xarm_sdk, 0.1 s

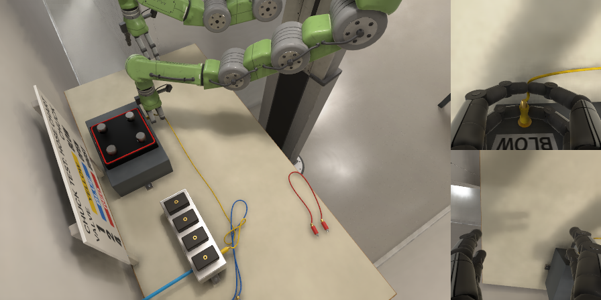R 376 -416 187, 0 0 -100, 0 100 0, 126, tips 18 -74 147, 18 74 147, -18 74 147, -18 -74 147. L 475 -231 36, 0 0 -100, 22 98 0, 0, tips 19 9 131, 18 -4 131, -18 -13 130, -18 10 129. Base. Camera 700 440 895, -34 -38 -86, -76 65 1
right.set_servo_cartesian([375.7, -416.4, 186.9, 179.9, 0.1, 180.0])
right.set_gripper_position(850)
right.move_thumb(18.4, -73.8, 146.7)
right.move_index(18.4, 73.6, 146.7)
right.move_middle(-18.4, 73.6, 146.7)
right.move_ring(-18.4, -73.6, 146.7)
left.set_servo_cartesian([474.9, -230.9, 36.0, 179.9, 0.0, 167.2])
left.set_gripper_position(0)
left.move_thumb(18.7, 8.7, 131.0)
left.move_index(18.4, -4.2, 131.2)
left.move_middle(-18.4, -12.8, 129.8)
left.move_ring(-18.4, 10.2, 128.7)
base.move(0.0, 0.0, 0.0)

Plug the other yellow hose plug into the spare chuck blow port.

right.set_servo_cartesian([377.1, -416.5, 186.2, 180.0, 0.0, 180.0])
left.set_servo_cartesian([481.5, -229.9, 37.0, 179.9, 0.0, 167.5])
left.move_thumb(18.7, -6.3, 121.0)
left.move_index(18.4, 16.8, 114.2)
left.move_middle(-18.4, 8.2, 116.8)
left.move_ring(-18.4, -7.8, 117.7)
base.move(0.1, -0.1, 0.0)
